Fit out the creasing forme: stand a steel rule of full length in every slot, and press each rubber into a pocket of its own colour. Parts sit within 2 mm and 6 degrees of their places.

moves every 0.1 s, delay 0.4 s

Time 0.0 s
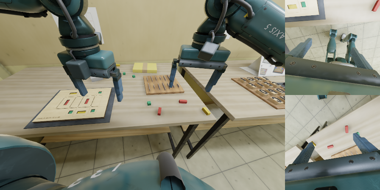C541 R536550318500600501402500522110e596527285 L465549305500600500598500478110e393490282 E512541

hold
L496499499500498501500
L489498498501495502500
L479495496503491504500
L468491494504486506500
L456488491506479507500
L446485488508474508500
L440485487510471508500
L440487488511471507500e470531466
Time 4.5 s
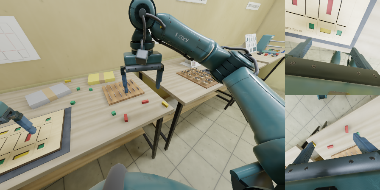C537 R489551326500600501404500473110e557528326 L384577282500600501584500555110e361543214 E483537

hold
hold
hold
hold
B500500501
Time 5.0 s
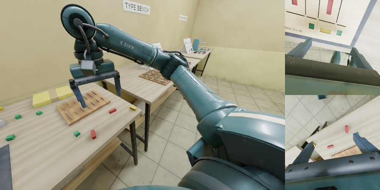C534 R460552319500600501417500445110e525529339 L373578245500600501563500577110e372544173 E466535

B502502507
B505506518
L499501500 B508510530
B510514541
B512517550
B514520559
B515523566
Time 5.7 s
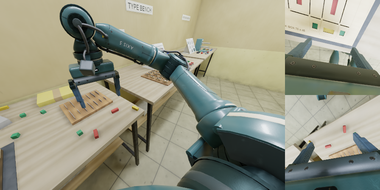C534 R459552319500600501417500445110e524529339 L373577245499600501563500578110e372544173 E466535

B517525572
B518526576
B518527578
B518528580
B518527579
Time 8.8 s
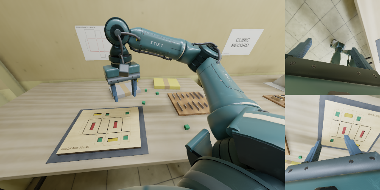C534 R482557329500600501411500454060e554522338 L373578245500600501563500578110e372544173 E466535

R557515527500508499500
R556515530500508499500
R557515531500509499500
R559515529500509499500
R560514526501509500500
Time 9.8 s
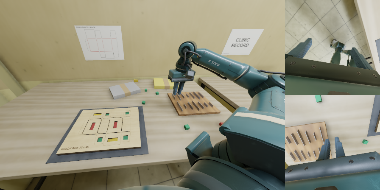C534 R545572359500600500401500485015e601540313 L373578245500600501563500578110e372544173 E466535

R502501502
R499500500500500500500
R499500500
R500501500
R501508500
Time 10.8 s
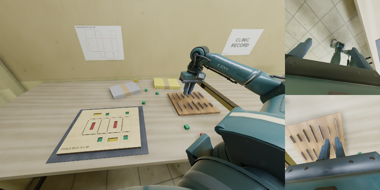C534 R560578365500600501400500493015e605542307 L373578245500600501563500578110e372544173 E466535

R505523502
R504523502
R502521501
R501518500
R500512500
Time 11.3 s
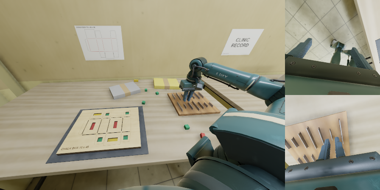C534 R563590366500600501400500493015e607543304 L373578245500600501563500578110e372544173 E466535

R499508500500500500485
R499504500
hold
R500500500
hold
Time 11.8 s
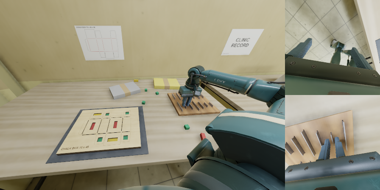C534 R564600366500600501400500493015e607543304 L373578245500600501563500578110e372544173 E466535

R497500499
R494500498
R488500496
R481500494
R475500492
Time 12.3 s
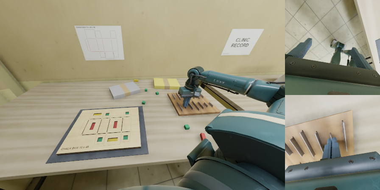C534 R564600366500600501400500493001e607543304 L373578245500600501563500578110e372544173 E466535

R473500491
R472500491
R471501491
R471502490
R471503489
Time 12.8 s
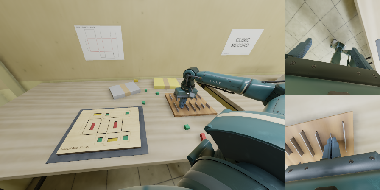C534 R556600364501600501400501493001e606543306 L373578245499600501563500578110e372544173 E466535

R472502489
R474501490
R473501490
R473501490e488496513 Le499500500
R475500491
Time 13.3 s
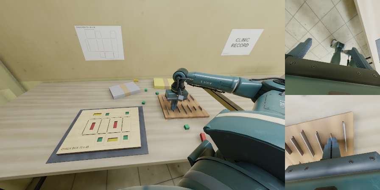C534 R541600359501600501400501493001e601543312 L373578245499600501563500578110e372544173 E466535

R480500493
R486500495
R491500497
R496499499
R499496500
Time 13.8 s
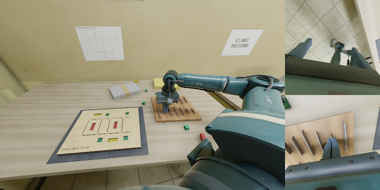C534 R528601354501600501400501493001e595542319 L373579245500600501563500578110e372545173 E466535

R500487500
R499478500
R493476499500503500500
R485480498500508500500
R472485498500516500500e479491516
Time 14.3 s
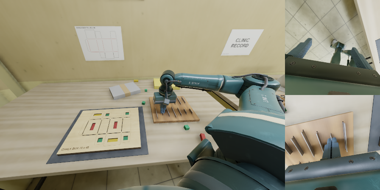C534 R526600353501600500400501493001e593542321 L373578245499600501563500578110e372545173 E466535

R460489496500523500500e469489523
R447492494500529500500e457488528
R440496491500534500500
R438499489500536500500
R438500489500536501500
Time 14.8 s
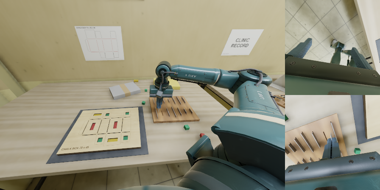C534 R517589352500600501400500510001e589539325 L373578245499600501563500578110e372544173 E466535

R438500490500536501500
R437501491500537501500e439493511
R436505492500537500500e438494506
R438508493500536500500
R445511494501531501500
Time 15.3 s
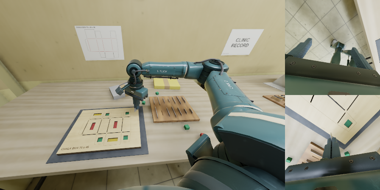C534 R486588347501600500424501565001e562534338 L373578245499600501563500578110e372545173 E466535

R454513496501526501500
R467512497500519501500
R479509498500512501500
R491504500501506501500
hold
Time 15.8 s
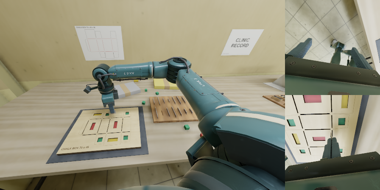C534 R454591342501600500477501597001e530533341 L373578245499600501563500578110e372545173 E466535

hold
hold
hold
hold
hold
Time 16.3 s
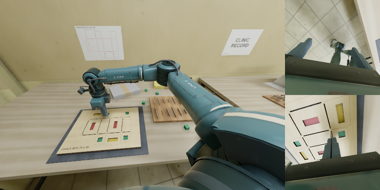C534 R446594341501600500493500600001e520535339 L373578245499600501563500578110e372545173 E466535

hold
R501501500
R501503500
R501504500
R500504500
R500504500
R500505500
R500505500
R500505500
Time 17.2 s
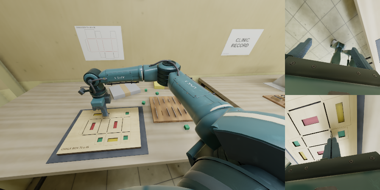C534 R447595342500600500492500600001e521535340 L373578245500600501563500578110e372545173 E466535

R499504499
R500504499
R500504500
R500504500
R499504500
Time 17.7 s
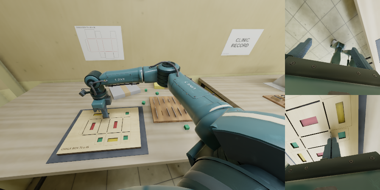C534 R447598342501600500492500600001e521537340 L373578245500600501563500578110e372545173 E466535

R499505500
hold
R500502500
hold
hold
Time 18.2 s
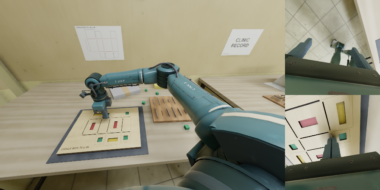C534 R446600341501600500493500600001e520538340 L373578245500600501563500578110e372545173 E466535

hold
R500500500500500500514
R500500500500500500511
hold
hold
R499494500
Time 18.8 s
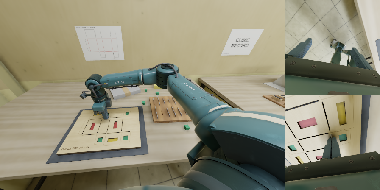C534 R446601341501600500492500600001e520538340 L373578245500600501563500578110e372545173 E466535

R499485500
R502480501500501500503
R509481503500504500500
R520485507499508500500
R533490512499513500500
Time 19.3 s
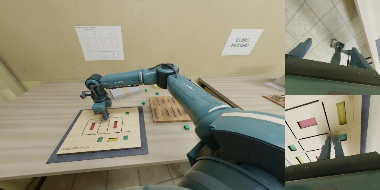C534 R446600341501600500493500600012e520538339 L373578245500600501563500578110e372545173 E466535

R544495517500517500500
R552498521500521500500
R557500523500523499500e552499500
R560501523500524499500e553499496
R560501522500524500500e553501492
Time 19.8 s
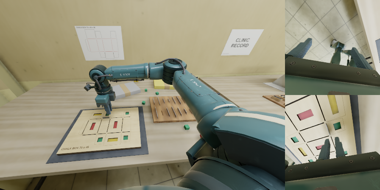C534 R454592344500600499504501600015e529534341 L373578245500600501563500578110e372545173 E466535

R559500522500523500500e552502488
R559499523500523499500
R558499521499524499500
R557500520499524500500
R557501519500523500500
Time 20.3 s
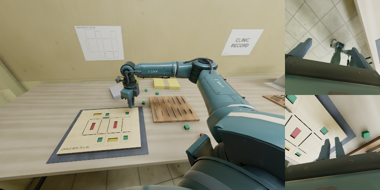C534 R484591355500600500544500590015e557534340 L373578245500600501563500578110e372545173 E466535

R557500519500523499500
R556499520500523499500
R556500522500523500500
R559502522500523499500
R557503521500522499500
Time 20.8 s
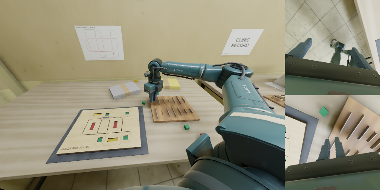C534 R515591366499600499578501562015e581537330 L373578245500600501563500578110e372545173 E466535

R549504519501519500500
R537505515501515500500
R524504509500510499500
R513503505500505499500
hold
